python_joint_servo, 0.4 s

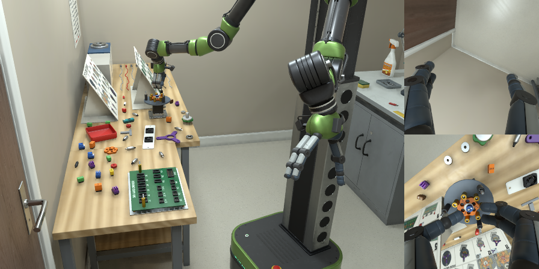R joints 43 25 59 -40 -84 -88, 425 -639 965, 0 0 -100, 65 76 0, 27, tips 0 -22 129, 12 22 130, -12 22 130. L joints 41 37 76 -30 -114 -46, 532 685 1184, 33 34 -88, -94 6 -33, 126, tips 0 75 145, 12 -74 147, -12 -74 147. Torso joints 843. Base. Camera 1101 1258 1654, -40 -81 -43, -90 44 1
right.servo_j([0.754, 0.444, 1.022, -0.702, -1.458, -1.542])
right.gripper.move(0.027)
right.move_thumb(0.000, -0.022, 0.129)
right.move_index(0.012, 0.022, 0.130)
right.move_middle(-0.012, 0.022, 0.130)
left.servo_j([0.716, 0.638, 1.334, -0.523, -1.986, -0.804])
left.gripper.move(0.126)
left.move_thumb(0.000, 0.075, 0.145)
left.move_index(0.012, -0.074, 0.147)
left.move_middle(-0.012, -0.074, 0.147)
torso.move(0.843)
base.move(0.000, 0.000, 0.000)

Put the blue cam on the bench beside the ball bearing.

right.servo_j([0.763, 0.555, 0.796, -0.717, -1.361, -1.469])
right.gripper.move(0.025)
right.move_thumb(0.000, -0.022, 0.130)
right.move_index(0.012, 0.021, 0.130)
right.move_middle(-0.012, 0.021, 0.131)
left.servo_j([0.717, 0.637, 1.335, -0.523, -1.986, -0.804])
